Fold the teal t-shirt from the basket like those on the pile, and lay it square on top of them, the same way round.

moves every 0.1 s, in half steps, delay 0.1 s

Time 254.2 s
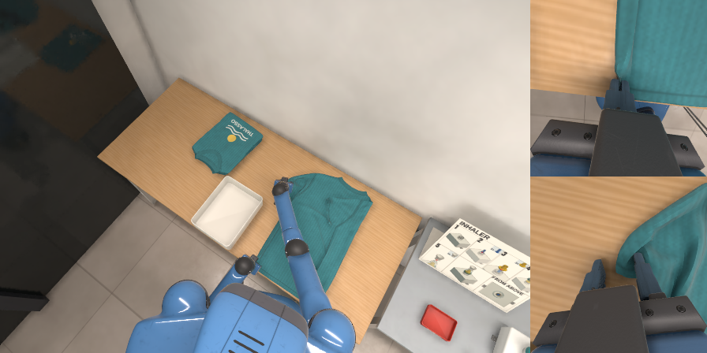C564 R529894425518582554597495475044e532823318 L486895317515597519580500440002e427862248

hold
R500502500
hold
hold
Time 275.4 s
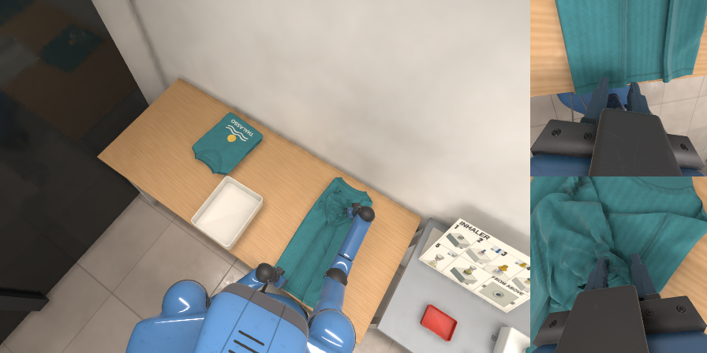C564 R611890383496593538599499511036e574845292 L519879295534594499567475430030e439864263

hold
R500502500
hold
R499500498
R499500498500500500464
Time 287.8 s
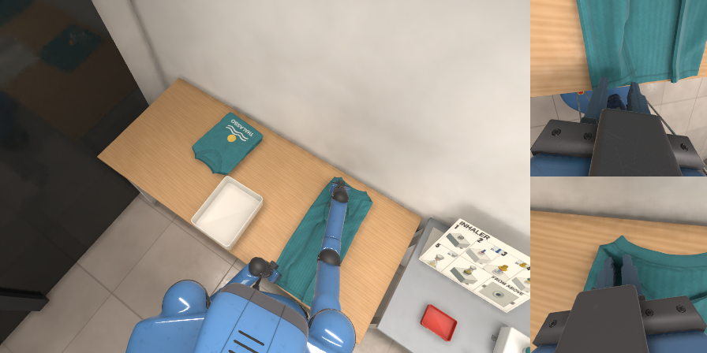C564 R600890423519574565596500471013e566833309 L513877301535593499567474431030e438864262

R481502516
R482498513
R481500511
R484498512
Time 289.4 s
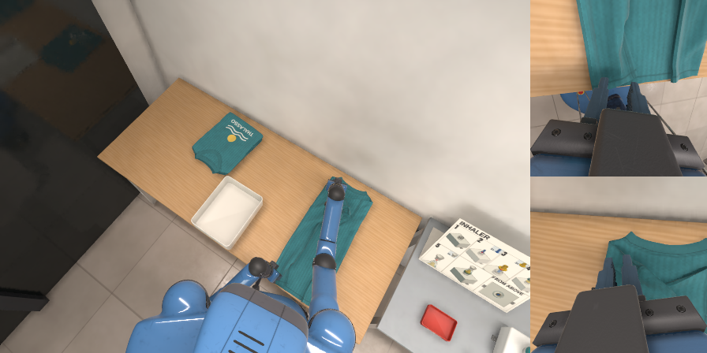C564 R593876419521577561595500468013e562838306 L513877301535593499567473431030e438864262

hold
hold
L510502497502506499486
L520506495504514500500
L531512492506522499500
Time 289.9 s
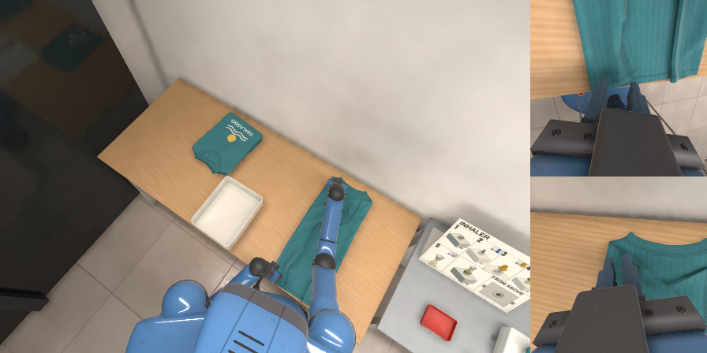C564 R593876419521577561595500468013e562838306 L515877301536593498565474428030e438864262

L540516490508528498500
L543516488510532497500
L542514486510532497500
L543514488507532497500
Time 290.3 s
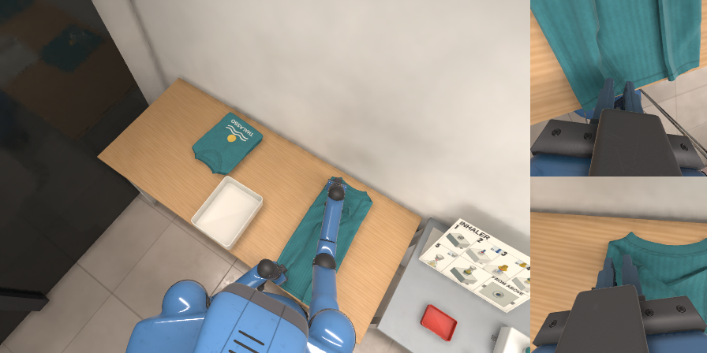C564 R593876419521577561595500468013e562838306 L523881298536593497548479415016e441864264

L541516489507532497500
L540516490508528498500
L533520491506522499500
L529526495504512498500
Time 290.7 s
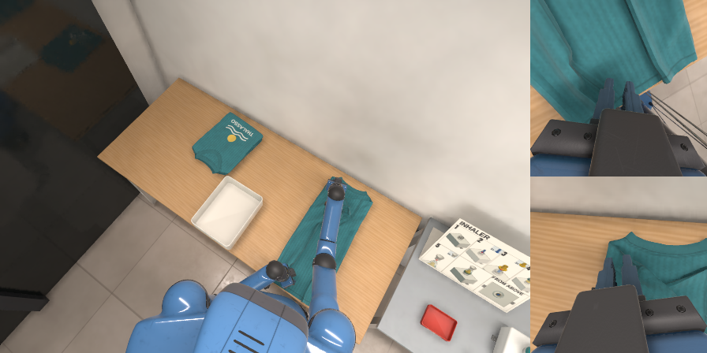C564 R593876419521577561595500468013e562838306 L532885296536593494527484405016e446864267

L521532497
L517532499
L513530500
L509522500
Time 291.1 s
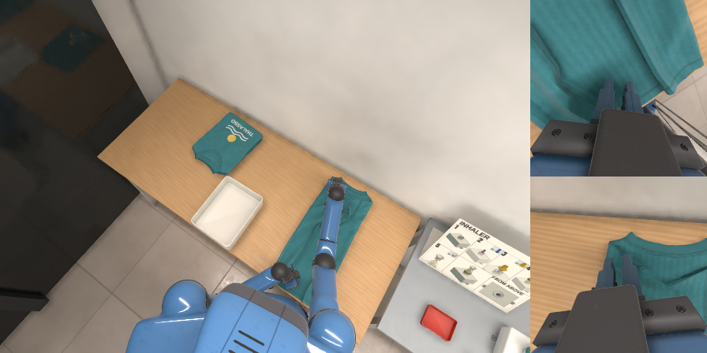C564 R593876419521577561595500468013e562838306 L537891295536593494524484404016e447864267

L501512497
L492506493
L485502487
L481500484
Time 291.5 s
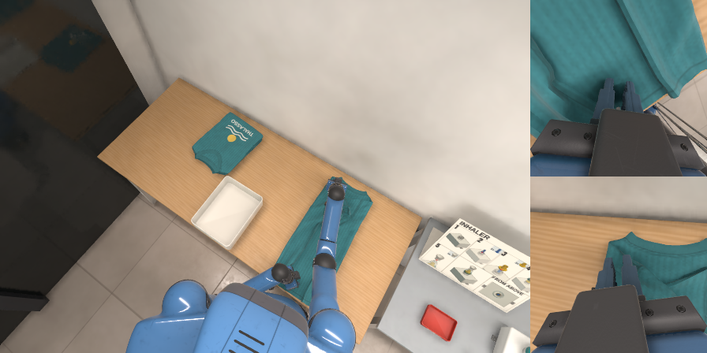C564 R593876419521577561595500468013e562838306 L537894294536593494524484404016e446864267

L483498484
L484498485
L485498487
L486500489
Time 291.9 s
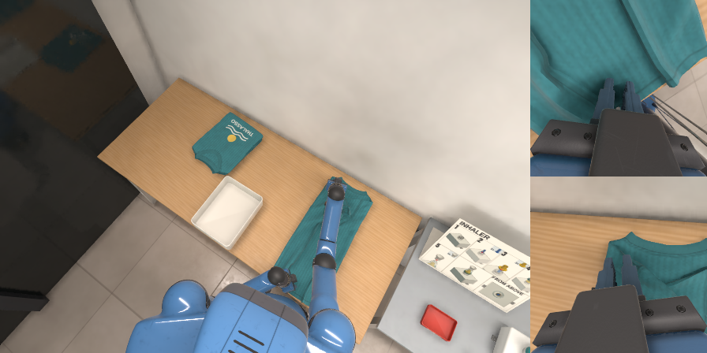C564 R593876419521577561595500468013e562838306 L533894291537593494524484404016e442864265

L489502490
hold
hold
hold
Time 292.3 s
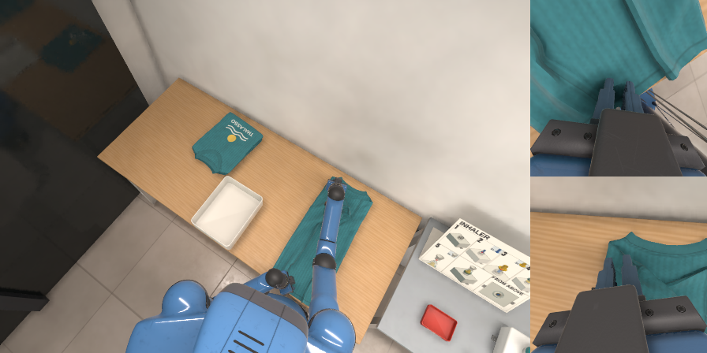C564 R593876419521577561595500468013e562838306 L531894290537593494524484404016e440864263

L503496501502504499500
L505492502502508499500
L512490506504510498500
L517490512506514499500
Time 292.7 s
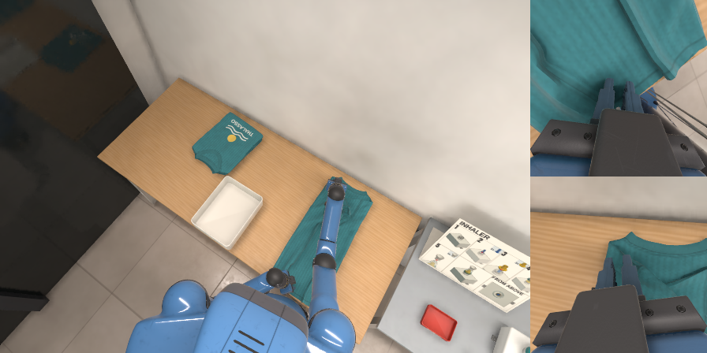C564 R593876419521577561595500468013e562838306 L532893290537593493520485403016e440864264

L519494517506516499500
L523498520506514499500
L519502517504510498500
L512504512502506499500
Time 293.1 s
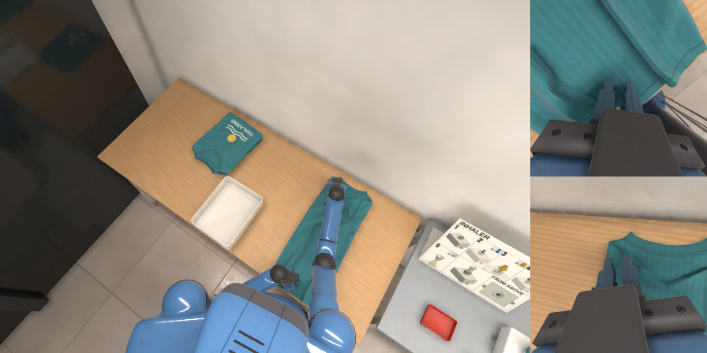C564 R593876419521577561595500468013e562838306 L537892294537593494509490401016e445864266

L507508505
L504508503
L501508502
L500508500
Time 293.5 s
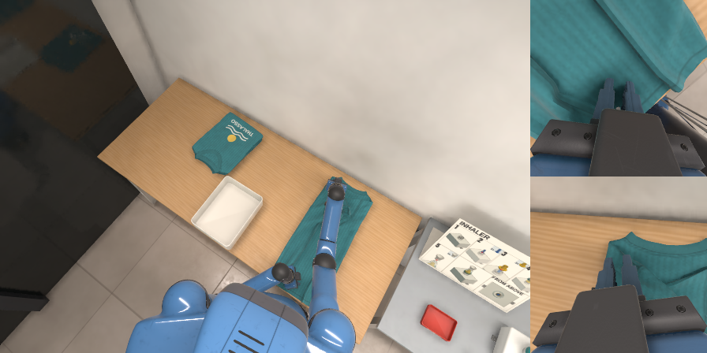C564 R593876419521577561595500468013e562838306 L538894295537593493508490401016e447864267

L499506498
L499504498
L496504495
L490504489
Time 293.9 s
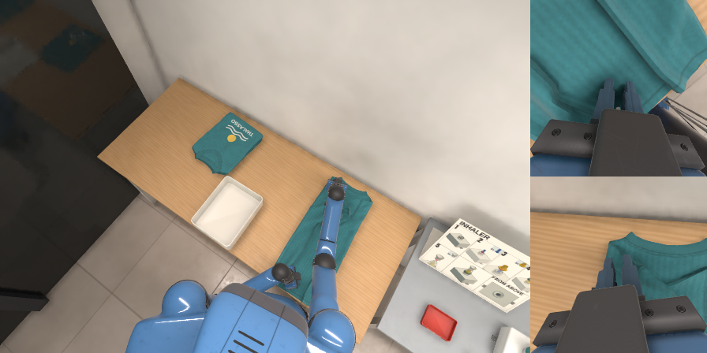C564 R593876419521577561595500468013e562838306 L538895295537593494508490401016e447864267

L484504485
L481504484
L481504483
L481504483
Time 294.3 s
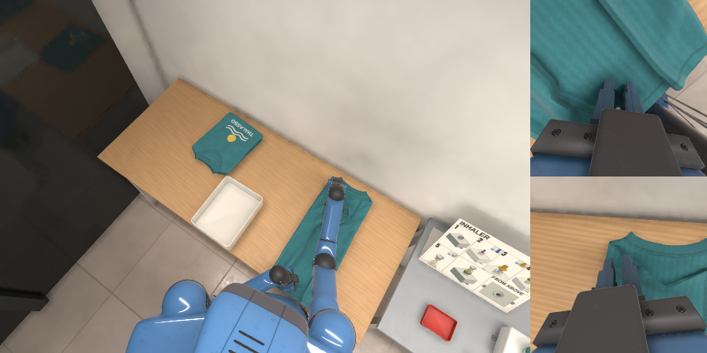C564 R593876419521577561595500468013e562838306 L535895292537593494508490401016e444864265

L483504484
L486504485
L491504491
hold
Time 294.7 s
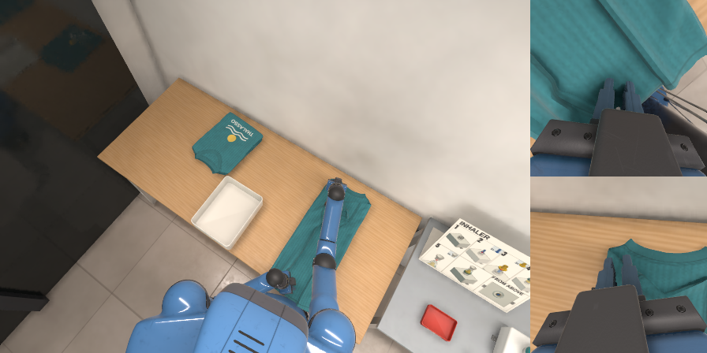C564 R593876419521577561595500468013e562838306 L532895290537593494508491401016e440864264

hold
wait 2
L489508496
L482510495499502503500
L478510495
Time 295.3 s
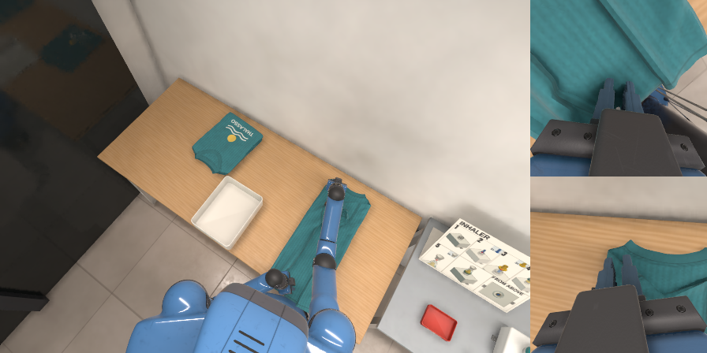C564 R593876419521577561595500468013e562838306 L531895289538592494507491401016e439864263

L477510498
R500500500 L478510500
L479510501
L483510501
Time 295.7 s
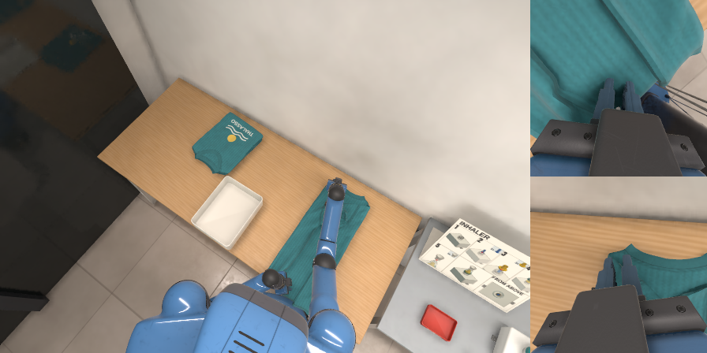C564 R593876419521577561595500468013e562838306 L527895289537593494506491401016e436864262

L489510501
L493502499
L493492499
L494474505
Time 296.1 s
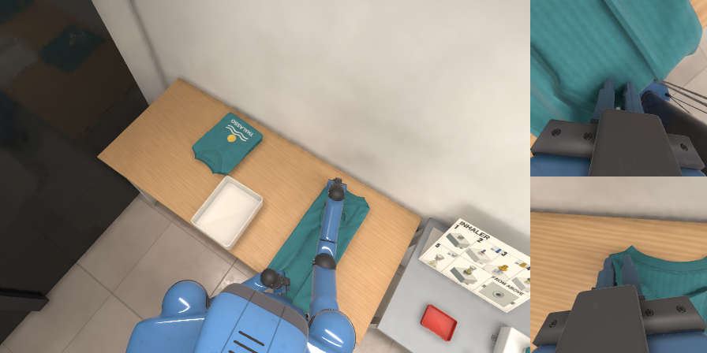C564 R593876419521577561595500468013e562838306 L525894289537593494506491401016e435864261

L493456514498496501500
L490446525500486500500
L481444535500474500500
L472448544500468500500
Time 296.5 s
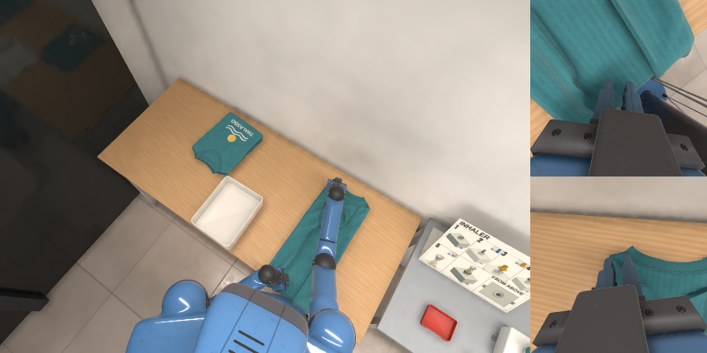C564 R593876419521577561595500468013e562838306 L523885294537593496514490401016e437864262

L465454552500464500500
L463466549501466502500
L469478537501472502500
L483490519
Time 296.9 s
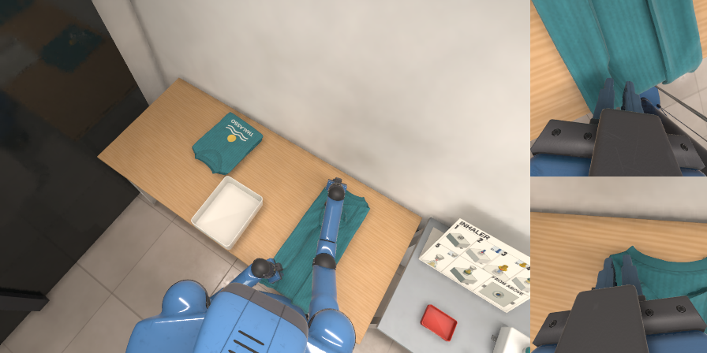C564 R593876419521577561595500468013e562838306 L516876304537593505538490408016e439864263

L495498507500496500500
hold
hold
hold
B500500492
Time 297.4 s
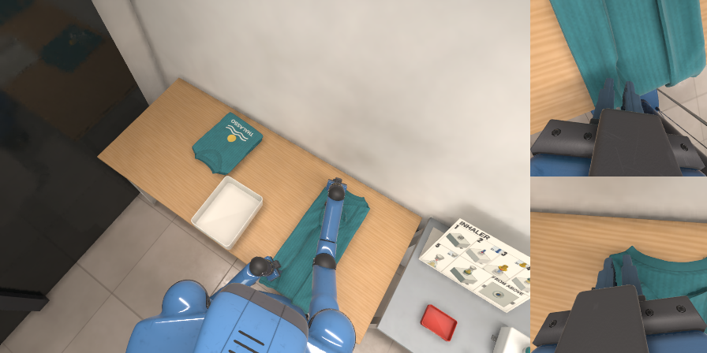C564 R593876419521577561595500468013e562838306 L515875306536593507542490410016e439864263

B501499477
B502499461
B502498448
L502500499 B502498439
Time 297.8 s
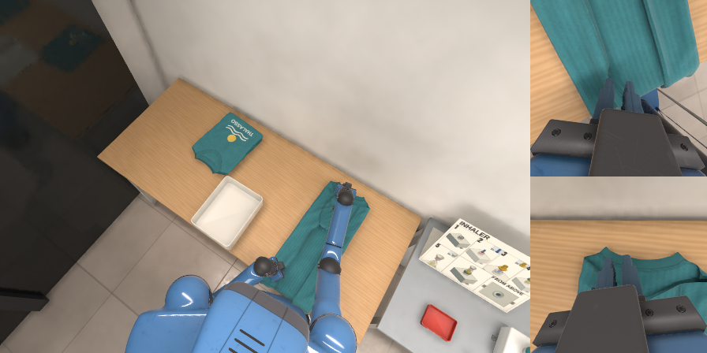C564 R609876410526577559592500460013e567838301 L521875304537593504534490406016e441864266

B503498434
B503498432
B503498435
B502498443
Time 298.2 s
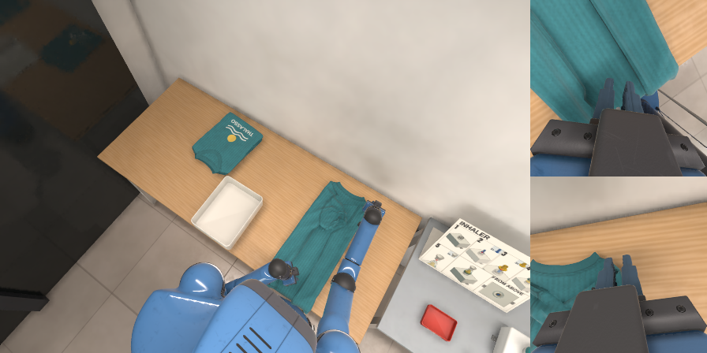C564 R643876383537577552582500442013e580838286 L536875297537593496515490402016e450864276

B502499455
B501499469
B500500486
hold
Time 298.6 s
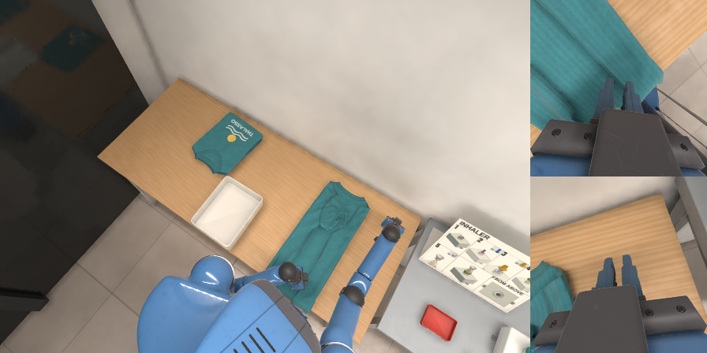C564 R661876364543577548574500433013e587838273 L544875292536593492503490401016e457864282

hold
hold
hold
hold
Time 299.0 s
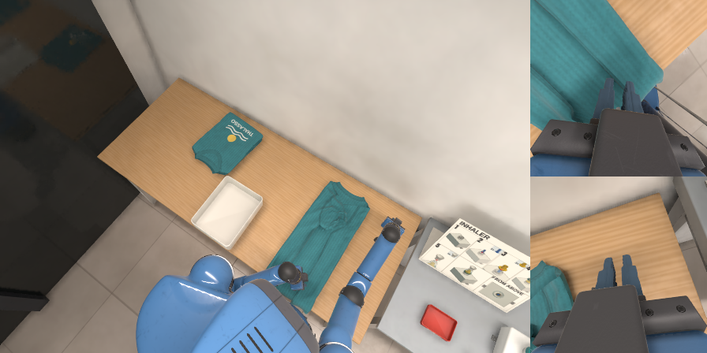C564 R660876364543577548574500433013e587838273 L543875292536593492503490401016e457864282

hold
hold
E501500
E513499
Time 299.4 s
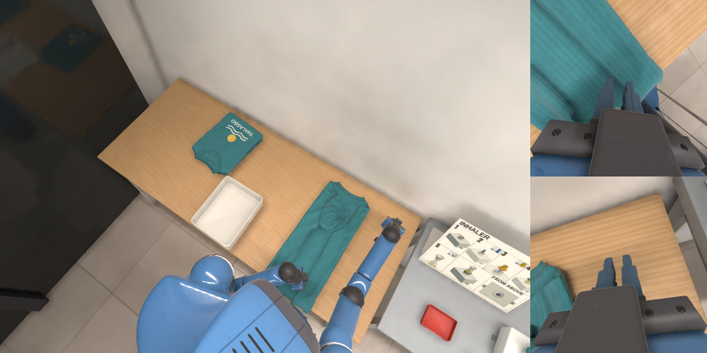C564 R661876364543577548574500433013e587838273 L543875292536593492503490401016e457864282

E536496
E556493
E559492
E541494
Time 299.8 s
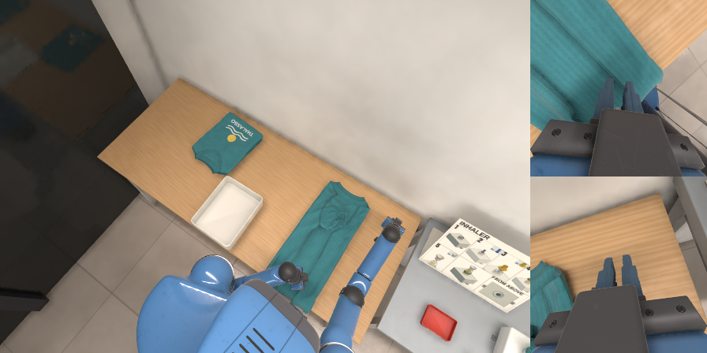C564 R661876364543577548574500433013e587838273 L543875292536593492503490401016e457864282

hold
hold
hold
hold
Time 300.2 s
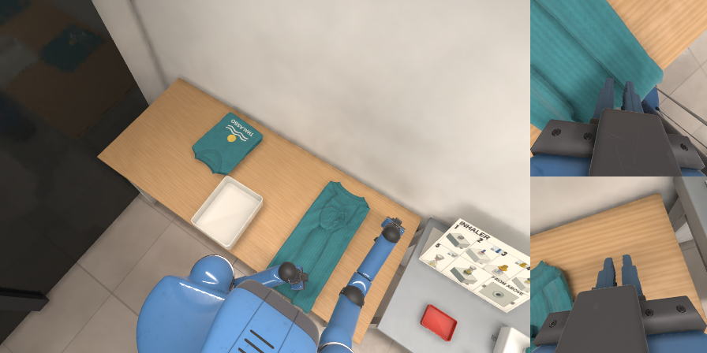C564 R661876364543577548574500433013e587838273 L543875292536593492503490401016e457864282

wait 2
L493498514500492500534
L484498533499484498500
L474496554501476497500
L465496570501470497500
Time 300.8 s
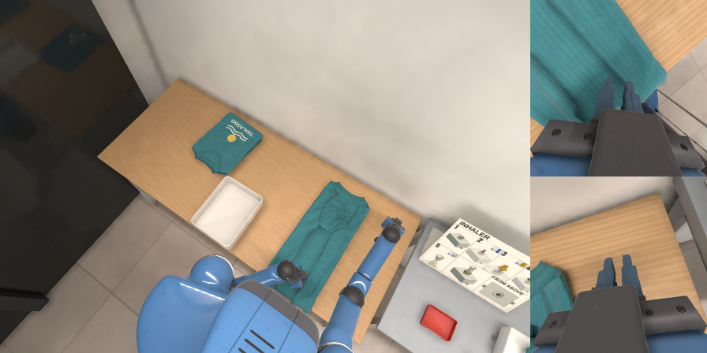C564 R661876364543577548574500433013e587838273 L542875295537593493508490401016e455864282

L462494576501468497500
L460492577501466497500
L457490580502466496500
L453490580502466496500
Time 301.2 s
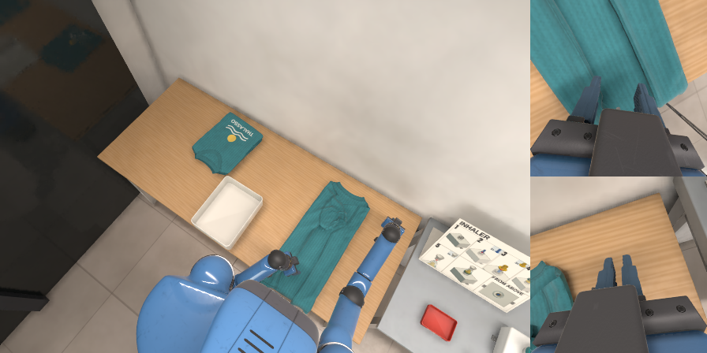C564 R661876364543577548574500433013e587838273 L534873311540592502531489406050e452864279

L450492580501466497500
L447492582502468499500
L446490585504472499500
L445488587506474501500
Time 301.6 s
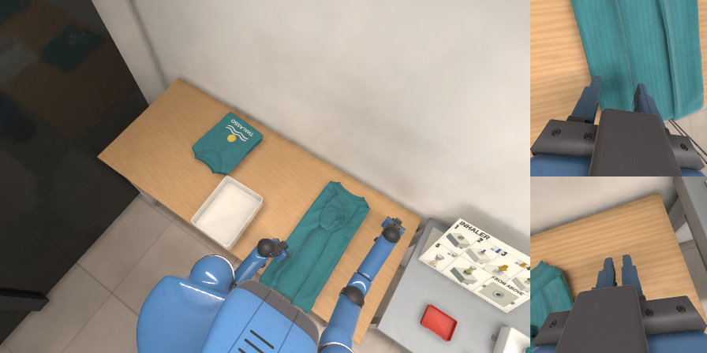C564 R661876364543577548574500433013e587838273 L523872329540591513553488416050e452864276

L443486587507476503500
L440484586508478504500
L438486583507478503500
L434490581507476503500
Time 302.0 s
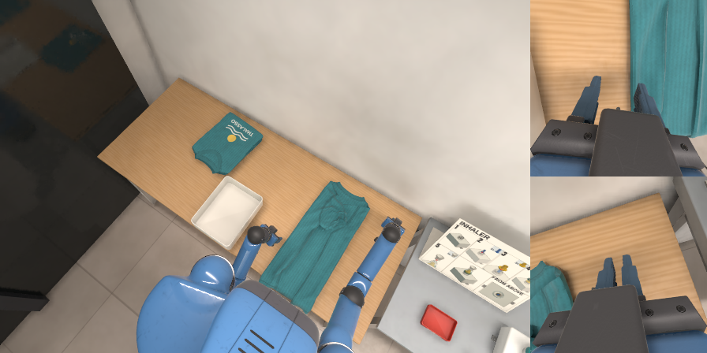C564 R661876364543577548574500433013e587838273 L511869348536590523567492427050e457864279

L435496572505480504500
L440498565503484505500
L441500559502488506500
L443504555500490507500
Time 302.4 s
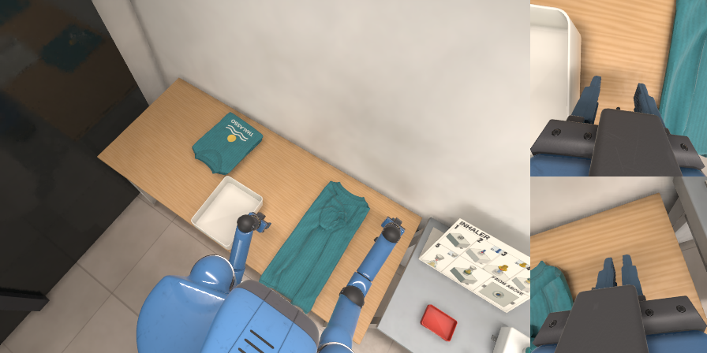C564 R661876364543577548574500433013e587838273 L497867364531590531578495437050e460864286

L447510550500490507500
L456516542498492508500
L472526526498494508500
L487536509498498504500
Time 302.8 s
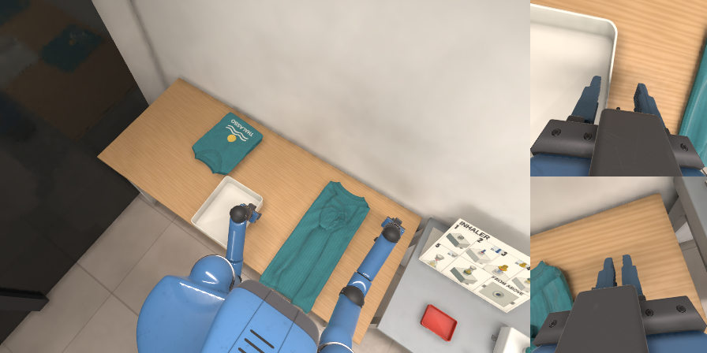C564 R661876364543577548574500433013e587838273 L486870375524592532582498443050e461864293

L496536501497500502500
L500532500
L502532499498500504500
L500530500
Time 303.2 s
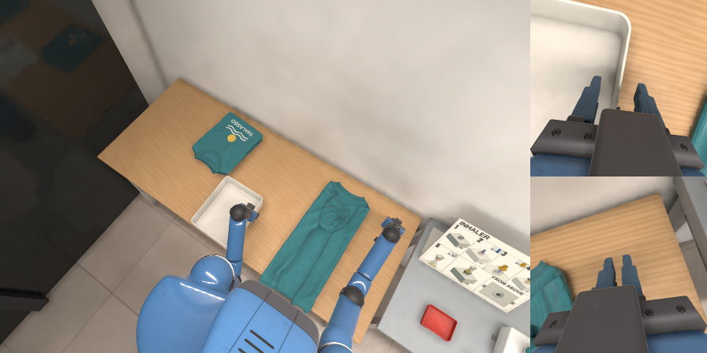C564 R661876364543577548574500433013e587838273 L484877376522593530582499443050e461864291

L500530500498500501500
L499530498498500501500
L499524498498500501500
L500516500
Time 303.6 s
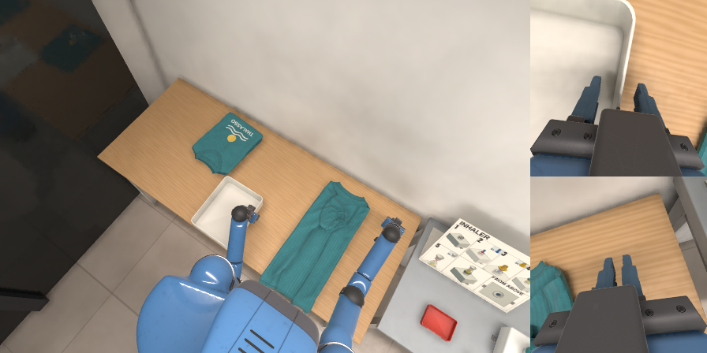C564 R661876364543577548574500433013e587838273 L484884376520594529582500443050e460864288

L500508500
hold
hold
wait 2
L500498500500500500460
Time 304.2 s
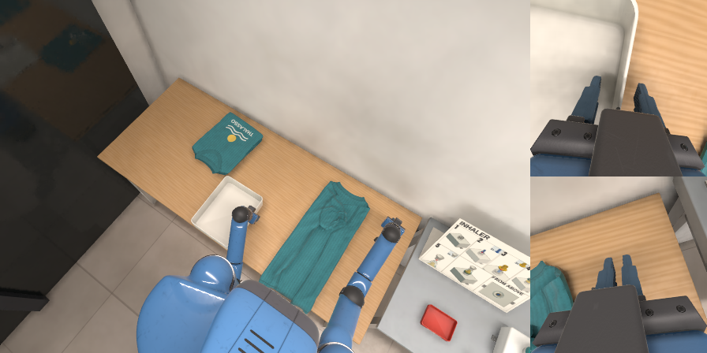C564 R661876364543577548574500433013e587838273 L484887376520594529582500443050e460864288

L500498500500500500460
L500500500500500500460
hold
L500500500500500500460
L500498500500500500471
hold
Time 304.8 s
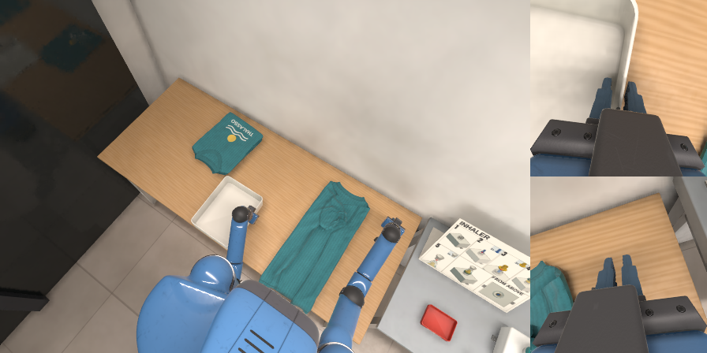C564 R661876364543577548574500433013e587838273 L484887376520594528582500443022e460864288

hold
hold
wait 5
L509498503
L520496508500498500500
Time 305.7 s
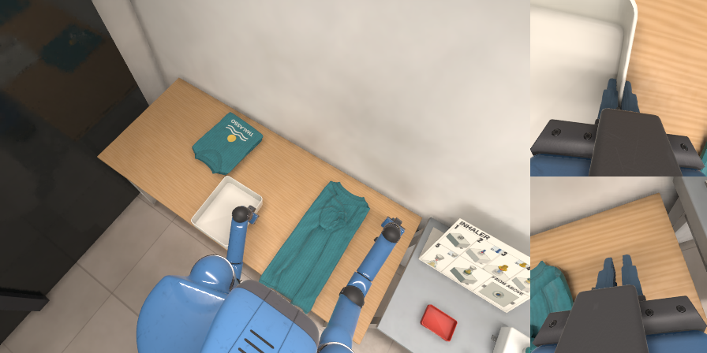C564 R661876364543577548574500433013e587838273 L484887377520594529583500444008e460864288

L529498514500496500500
L537498519
L541498521498498501500
L541498521498496501500
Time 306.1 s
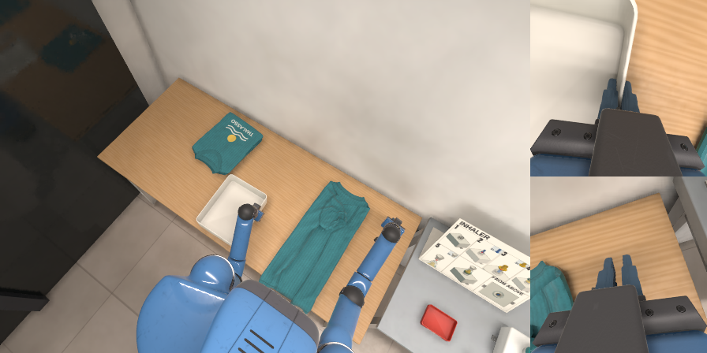C564 R661876364543577548574500433013e587838273 L492886380519594529584500446008e462864292

L541502521500496500500
L543502521500496500500
L543500521
L541500521498498501500
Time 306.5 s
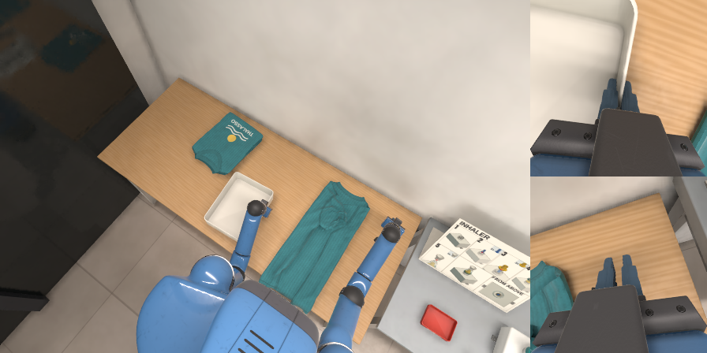C564 R661876364543576548574500433013e587838273 L501887385518594530586500449008e465863298

L542500523498496501500
L543500521498496501500
L541500521498496501500
L539500522498496501500
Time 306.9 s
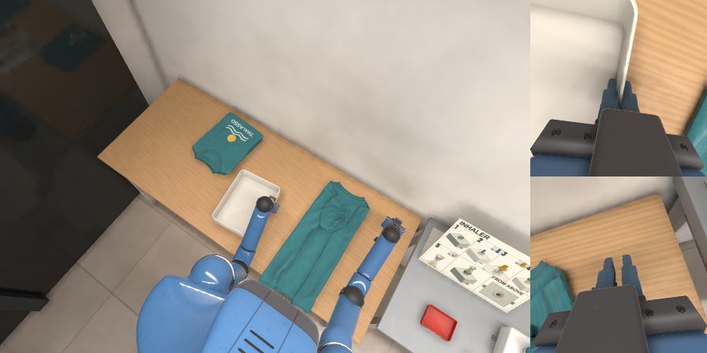C564 R661876364543577548574500433013e587838273 L510887390517594530588500452008e469861304

L541500521498496501500
L542498520
L542500520497496499500
L542500520
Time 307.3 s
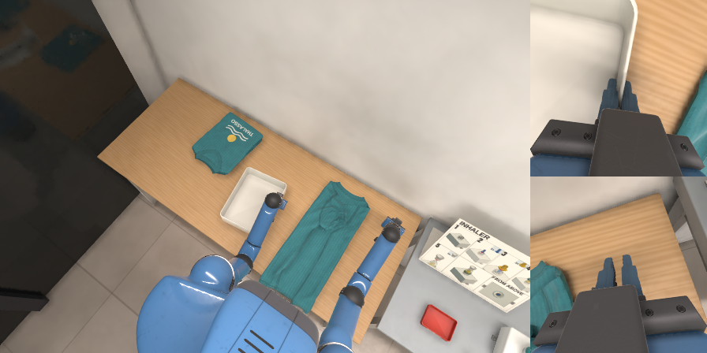C564 R661876364543577548574500433013e587838273 L519887395516594531589500455008e474859310

L541498518498496501500
L541498518498496501500
L542498520498496501500
L539498519498496501500
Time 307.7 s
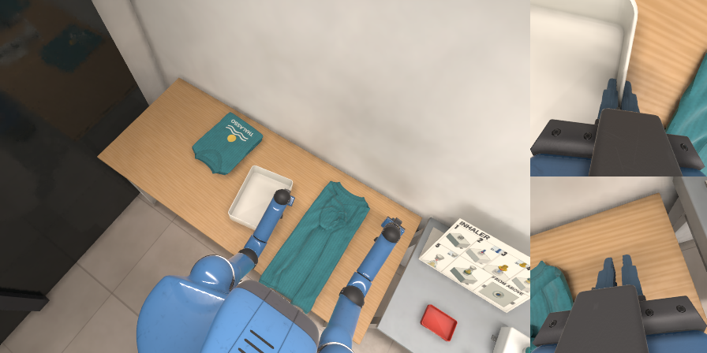C564 R661876364543577548574500433013e587838273 L529887399514594531591500458008e479856315

L539498519
L541498518498498501500
L533498514500496500500
L522498512
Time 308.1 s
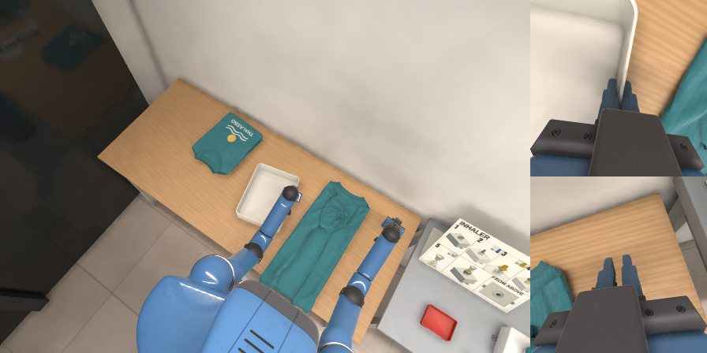C564 R661876364543577548574500433013e587838273 L538887403513594532592500461008e485852321

L510498508
hold
hold
L499498498500500500536
hold
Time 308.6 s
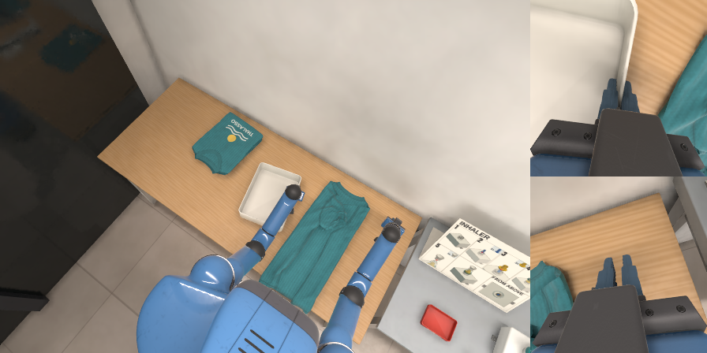C564 R661876364543577548574500433013e587838273 L540887404513594532592500462008e487850322

hold
hold
L500500500
hold
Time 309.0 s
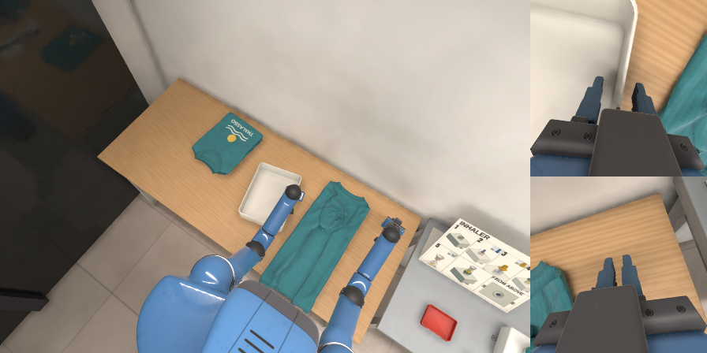C564 R661876364543577548574500433013e587838273 L540886404513594532592500462044e487850322

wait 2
L500498500
L499490498
L499482498
L500470500
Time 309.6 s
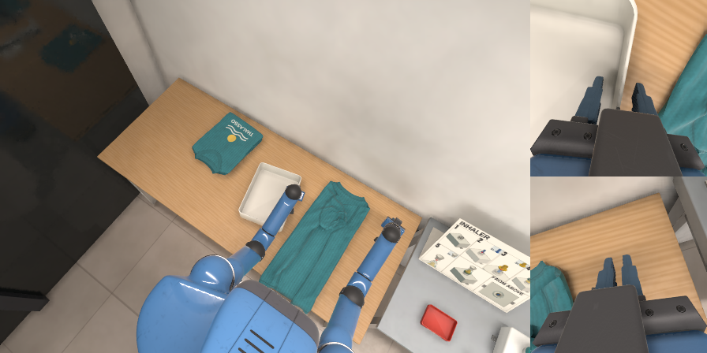C564 R661876364543577548574500433013e587838273 L540886404513594532592500462044e487850322

L500456500
L498446501
L500444500
L504446502
